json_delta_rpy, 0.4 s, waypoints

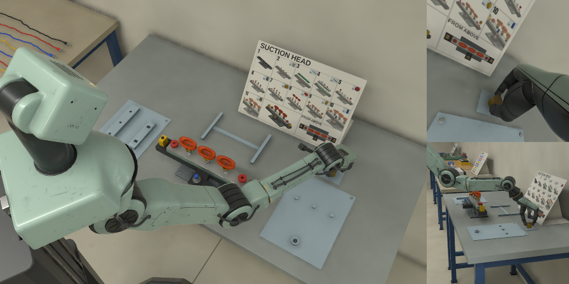R 808 79 33, 0 0 -100, 96 28 0, 10, tips 20 36 148, 21 77 150, 8 52 81, -14 49 73. Base. Camera 104 -464 1326, 24 54 -81, 89 -45 -4

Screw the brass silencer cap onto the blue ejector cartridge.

{"arm": {"position": {"x": 0.1, "y": 0.0, "z": 15.9}, "rotation": {"roll": 0.0, "pitch": 0.0, "yaw": -0.5}, "grip": 0.00, "thumb": {"thumb_x": 2.1, "thumb_y": 17.5, "thumb_z": -4.9}, "index": {"index_x": 2.4, "index_y": -16.9, "index_z": -5.0}, "middle": {"middle_x": 0.0, "middle_y": 0.0, "middle_z": -4.3}, "ring": {"ring_x": 0.0, "ring_y": 1.3, "ring_z": -4.0}}}
